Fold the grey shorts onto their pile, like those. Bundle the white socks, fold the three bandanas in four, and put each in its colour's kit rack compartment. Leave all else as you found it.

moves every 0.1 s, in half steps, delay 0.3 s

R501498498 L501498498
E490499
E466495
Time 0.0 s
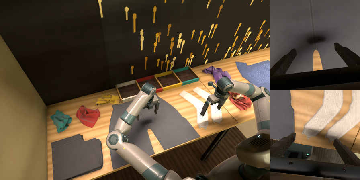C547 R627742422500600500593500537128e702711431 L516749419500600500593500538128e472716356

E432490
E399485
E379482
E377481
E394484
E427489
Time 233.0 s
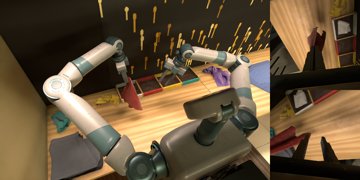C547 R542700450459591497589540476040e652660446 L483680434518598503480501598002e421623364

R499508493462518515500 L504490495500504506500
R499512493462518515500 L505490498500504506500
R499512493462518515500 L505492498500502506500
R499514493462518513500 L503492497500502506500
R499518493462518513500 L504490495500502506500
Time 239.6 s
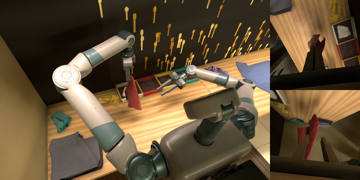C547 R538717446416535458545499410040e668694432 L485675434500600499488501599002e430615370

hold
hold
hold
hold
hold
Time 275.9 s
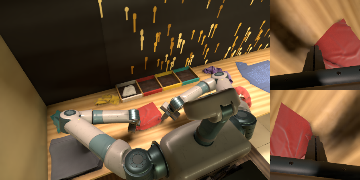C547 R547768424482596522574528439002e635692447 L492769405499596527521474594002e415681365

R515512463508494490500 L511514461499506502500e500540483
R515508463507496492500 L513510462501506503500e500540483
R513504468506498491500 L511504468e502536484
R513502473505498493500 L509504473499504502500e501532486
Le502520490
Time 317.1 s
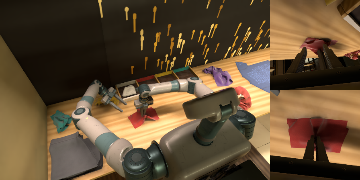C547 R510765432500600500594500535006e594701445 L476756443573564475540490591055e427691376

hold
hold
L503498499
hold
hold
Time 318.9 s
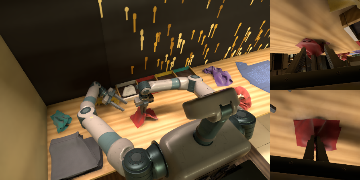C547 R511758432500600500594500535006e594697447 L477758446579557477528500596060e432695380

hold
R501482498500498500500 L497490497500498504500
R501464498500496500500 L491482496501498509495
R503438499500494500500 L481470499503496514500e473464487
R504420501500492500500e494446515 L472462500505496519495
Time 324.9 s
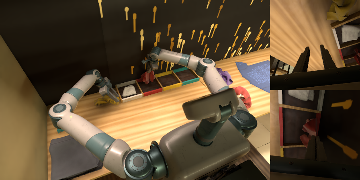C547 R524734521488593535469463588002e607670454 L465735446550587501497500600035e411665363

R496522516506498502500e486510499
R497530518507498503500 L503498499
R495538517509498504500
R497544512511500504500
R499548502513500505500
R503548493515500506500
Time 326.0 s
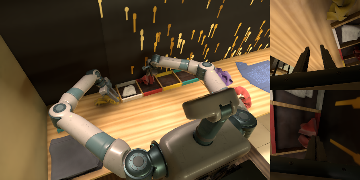C547 R523746524484588545470453583002e609677453 L465735446550587501497500600035e411665363

R512544460506500502500
R515540458
R515538458504500501500
R516538459
R518540460500500500500e513520494
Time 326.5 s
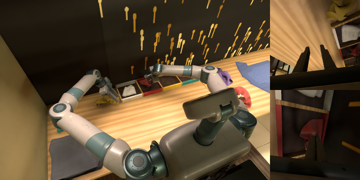C547 R526756517482584551472446579002e617684452 L465735446550587501497500600035e411665363

R517540462496500499500
R513534467494500498500
R510528470493500497500
R507522477
R506514485496500499500
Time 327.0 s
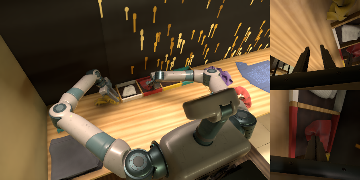C547 R529764510481584552472445579002e621688450 L465735446550587501497500600035e411665363

R504506491
hold
hold
hold
R499484504498500499500 L500498496501498498500
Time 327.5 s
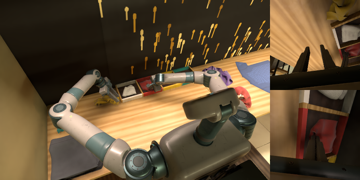C547 R530768506483586549471448581002e622690450 L465735446550587501497500600035e411665363

R496468511494500498500 L500496494500496496500
R491444522493500497500 L497494492500492494500
R489426528488500497500 L496492490500490489500
R490408526486500497500 L496490488501488487500
R492394520483502495500 L500488485501488486500
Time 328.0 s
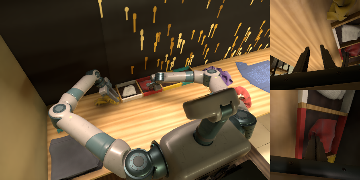C547 R530766506483586547471450581002e621689450 L465735446551586502496500600035e411665362

R493378508482508497500 L504488484502488484500
R494366498481514499500e470422511 L505486483502490484500
R492358488482518501500 L507488483502490484500
R490356483482520501500 L507488481502490484500
R487364478480520501500 L509488482502492484500
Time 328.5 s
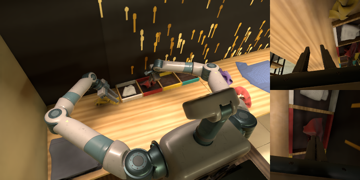C547 R528747511486591539472459587002e617679453 L464733444558581507489500599035e407667357

R486376475480520501500 L509488482503492482500
R485404473480522501500 L509492482503492482500
R488428471482526501500 L509494482504492484500
R487452467484532502500 L509494484503492486500
R488466461487536501500 L509494482503492486500
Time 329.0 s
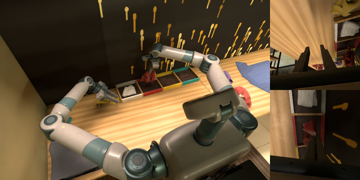C547 R525721508489595528484470594002e611664454 L466731441566574511483500598035e404670350

R489474452488540502500e468482498 L509494484503492486500
R489478446489540500500 L510494485503492486500
R489480437489540500500 L510494485504492489500
R490482429488540502500 L512492486504492489500
R490484423488540502500 L512494486504492489500
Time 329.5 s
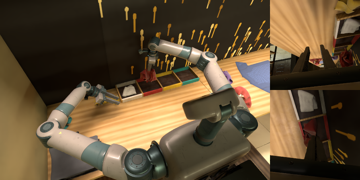C547 R522712501494598521506480598002e605658454 L467730438572567517477500597035e401674344

R489486414488540502500 L513496484503492488500e495510481
R489486409487540501500 L514496486503494486500
R487488404487542501500 L514496486503494486500
R487490398487542501500 L512498487505492487500
R487492392487542501500 L513498488504492489500
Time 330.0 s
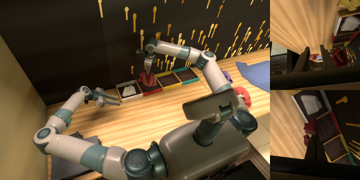C547 R520710487498599515533487594002e603656454 L469730435576561523472500596035e399677338

R488490385487540501500e486500499 L515496489504492489500
R487492383487540501500e486474497 L515498489503494488500
R488494385487538499500e484470496 L515498489503494488500
R488496390489536500500 L514500491503494488500
R489496405489530500500 L513498494504494491500
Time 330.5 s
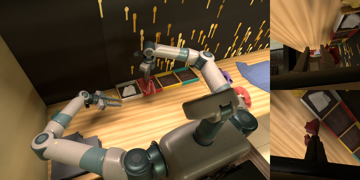C547 R517708466500600507558494581002e600656453 L471730433580553528467500594035e398679332

R492496423493522501500 L510498496
R496496451 L508498497501498496500
R500498474497506501500
hold
hold
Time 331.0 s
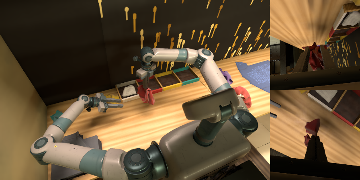C547 R514707447501600501574499568002e598652453 L473730432582548532464500593035e397682329

hold
hold
hold
hold
hold
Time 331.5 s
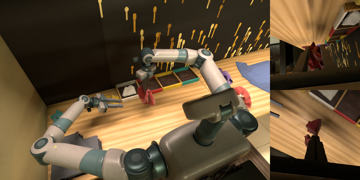C547 R513707445500600500575500567002e597653453 L473730432582547532464501593035e397682329

hold
hold
hold
hold
hold
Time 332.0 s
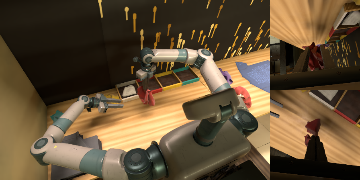C547 R513707445500600500575500567002e597653453 L473730432582547532464501593035e397682328

hold
hold
L503498499502500501500
R503496497500498500500 L503496499506502502500
R503494497500494500500 L503494499512504503500
R505488498500490500500 L503492499522508504500
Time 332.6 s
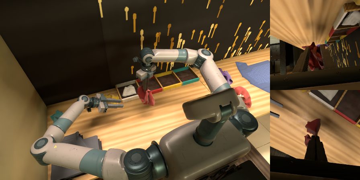C547 R513707445500600500575500567002e597653453 L473730432582547532464500593035e397682328

R505486498500486500500 L503490497529510507500
R508482497500482500500 L505488498536512508500
R508480497499478502500 L505486498541514510500
R508480497499476502500 L507484499543516511500
R510480497500476500500 L506484496545516512500
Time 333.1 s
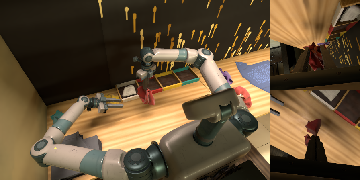C547 R514706445500600500571500571002e597652453 L473729432582545534468489594035e397684327

R509480499500476500500 L506484496545518512500
R509480499500476500500 L505484498546518510500
R508480497500476500500e503482499 L506484496546518510500e503520493
R508480497500476500500e503474497 L506484496546516510500
R508478497500476500500e508468497 L506484496545516512500
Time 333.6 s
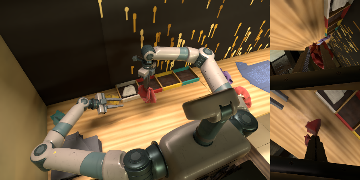C547 R515702445500600500559500581002e598651453 L474726431583541538480459589035e397687324

R510478497500476500500e508470497 L506484496545516512500
R510480497500476500500e503478497 L507484499546516510500
R508480497500476500500e505484498 L507484499546516510500
R508478497499476502500 L507486499546518510500
R508478497499476502500 L505484498547518512500
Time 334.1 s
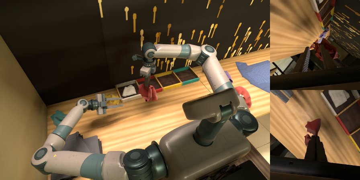C547 R516699445500600500545500589002e599646452 L474723431585535540493433574035e398691321

R508478497500474500500 L508484497547516512500
R508478497500474500500 L508484497545516512500
R508478497500476500500 L508484497546516510500
R510478497500476500500 L508484497546518510500
R509480499500476500500e501490498 L507484499546518510500
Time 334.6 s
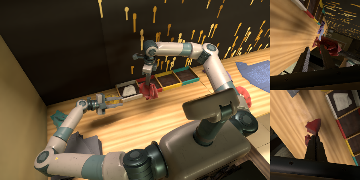C547 R517695444500600500529500596002e600643452 L475721431587529540506413549035e399696320

R509480499500476500500e501480496 L510484497545516512500
R507478499500476500500e502472494 L510484497545514512500
R508480497500476500500e507470494 L510484497547512512500
R508480497500476500500 L508484497547510512500
R507480499500476500500 L508484497547508512500
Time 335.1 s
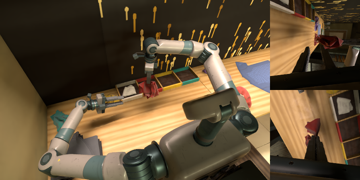C547 R518691444500600500513500599002e601641451 L476718431590523537516403519035e401701321

R507480499500476500500 L508484497547506512500
R507478499500474500500 L509484495547504512500e507520492
R508478497500474500500 L510484496549504513500e507520492
R509478495500474500500 L510486496549504513500
R508480497499476502500e505490498 L510484497549504513500
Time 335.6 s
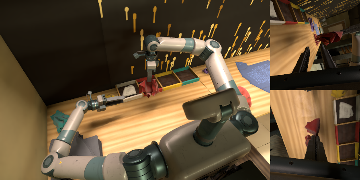C547 R519687444500600499495501600002e602636451 L477715430591518539526405484035e403706320

R510480497500476500500e506482496 L512484496547504512500
R509480499500476500500e507476494 L512484496547504512500
R508480497500476500500e505474493 L512484496547504512500
R508478497500476500500e507480494 L512484496549504513500
R507478499500476500500 L512484496549504513500
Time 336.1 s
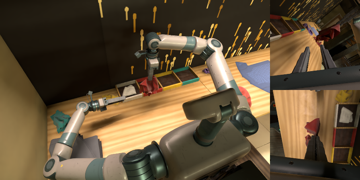C547 R520684444500600499479501598002e603634450 L479713430590513541532416456035e404709318

R507480499500476500500 L512484496549506513500
R507480499499474502500 L514486497547506512500
R508480497501474503500e503490497 L513484499547504512500
R508480497502474501500e504482495 L514486497547504512500
R508478497502476501500e501474492 L514484497549504513500
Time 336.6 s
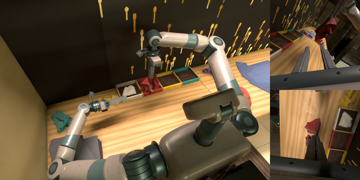C547 R521680444500600499464501593002e603630449 L481710429591507541537438431035e407715317

R508478497500476500500e503476493 L514484497549504513500
R508478497500476500500e500482494 L514484497549504513500
R509478499500476500500e501490496 L514484497547504512500
R509480499500476500500e501496498 L514484497545504512500
R507482499500478500500 L514486497541504510497
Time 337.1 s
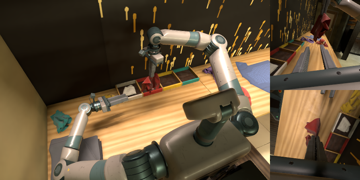C547 R521676443500600500448500586002e605627448 L483707429592502540538466414035e411721318

R506484496500482500500 L512488498533504509500
R506488496500486500500 L510490497526504506500
L505494498516502504500
L505496498
L505498498504500501500
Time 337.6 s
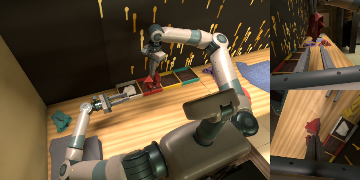C547 R522673443500600499436500577002e605625447 L485705429593498538537495407032e415726320

R503498499
hold
hold
hold
hold
hold
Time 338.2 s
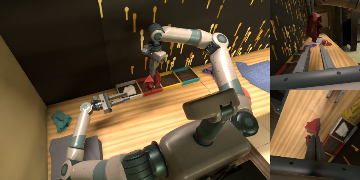C547 R522672443500600499434500575002e605625447 L485704428593497537537500407032e417728321

hold
hold
R504498500
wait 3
L509496495500496500500
L519492490500490500500e492496477
L531488482499482502500e489494459
R503498497 L540486480499474502500e485492447
L549482481499468502500
L555482487499464502500
L556482494499462502500
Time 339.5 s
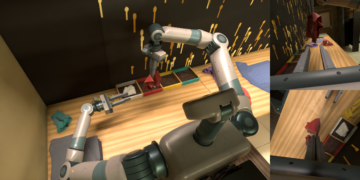C547 R523672443500600499434501575002e605625447 L487704428591497541541500409032e416727318

L556484501499464502500
L545488505499470502500
L535490505499476502500
L527492502500484500500
L526494500500488500500
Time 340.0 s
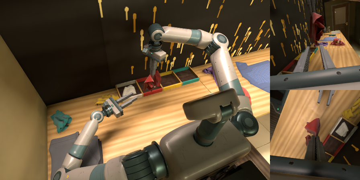C547 R523672443500600499434500575002e605625447 L497701426579500561561500421032e411722309

L526496500500488500500e500498515
L529494507500488500492e518528520
L537492519500486500500e548570532
L544492535500486500500e572598546
L545494548500486500500
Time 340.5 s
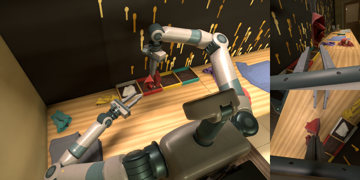C547 R523672443500600499434500575002e605625447 L502701427571500570570500429032e406714311

L541496553500488500500
L535496548500490500500
L526496536500492500500
L515498521
hold
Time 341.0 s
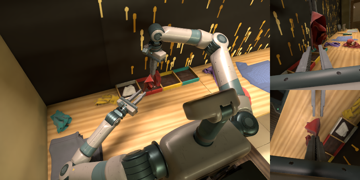C547 R523672443500600499434500575002e605625447 L511700434564500577577500436024e420732321

hold
L503498499
hold
L503498499500500500476
hold
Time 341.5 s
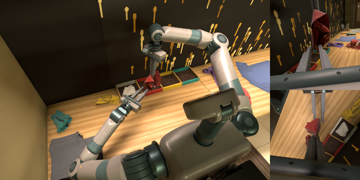C547 R523672443500600499434500575002e605625447 L513700438562500578578500438024e424735324

hold
hold
hold
hold
hold
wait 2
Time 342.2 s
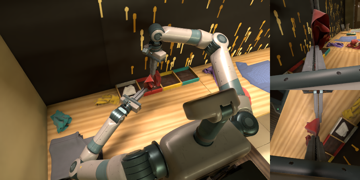C547 R523672443500600499434500575002e605625447 L513700438562500578578499438002e424735324

hold
hold
hold
R503498497500500500530
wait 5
R506494500499500502500 L500498496499500502500
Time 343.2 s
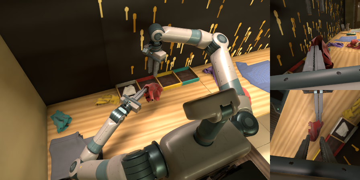C547 R523672443500600499434501575032e605625447 L513700438562500578578499438002e424735324

R516482504499502504500 L490496492496502505500
R529470509496504509500 L479492487492504510500
R542462513494506515500 L470488484485508516500
R552468516491506522500 L464482481479510520500
R555484518484508528500 L464476483474514526500
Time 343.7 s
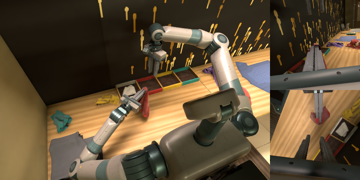C547 R523672443499600499434500575032e606625447 L513700438562501578578500438002e424735324

R553500519480508533500 L465472486470514531500
R548516519477510536500e614568505 L468468489469516535500
R543526517476510538500 L472466489466516536500
R538536513476510538500 L474464490467516534500
R533540509475508540500 L477462487469516535500
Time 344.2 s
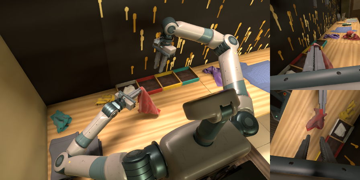C547 R532667447485599492438497579032e622629448 L506696435566519573574501433002e410715327

R527546509475508540500 L478462489469516535500
R523550507475508540500 L480460490469518535500
R518552503475510540500 L483462493466518536500
R513552499476508538500 L483464493468516537500
R508552497475508540500 L484466491470516537500
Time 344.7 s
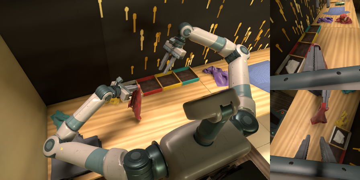C547 R539674450459589479444494583032e644645447 L500690434565549559566502425002e403692339

R502556494475508540500e567584468 L482468491473514541500
R497560492475508540500 L482468491475514542500
R493564491477508540500 L483470489477514542500
R489566489478508539500 L482468491478514543500
R487570488478508539500 L483470489478514543500
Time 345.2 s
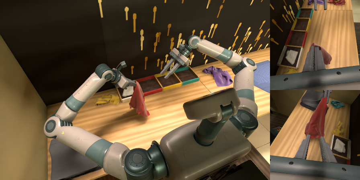C547 R541684450437570468451494587032e660663442 L497684433555574539557501418002e406674354

R482574486478508539500 L482470491478514543500
R478578485477508540500 L484472491478514543500e554410558
R473582481477508540500 L484472491477514542500e555402550
R470584479478508539500 L487472490477512540500e556394542
R466582478479508537500 L487474490480512539500e556396533
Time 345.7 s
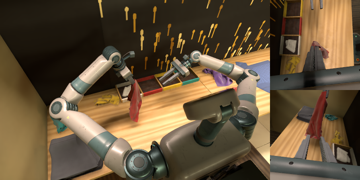C547 R539698449419546463456496590032e669680435 L494678431534592521548503412002e414657368

R466574478480508533500 L488478491481510536500e550408525
R470560479485506526500 L490482494486508529500e545422518
R478544485488506519500e479578472 L493486495490506520500e534444512
R487524490 L495492496495504513500
hold
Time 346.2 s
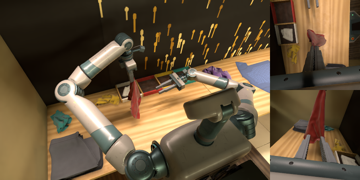C547 R533714445409518462461499592032e669701428 L491673430509600505540501408002e425637375

hold
hold
hold
hold
hold
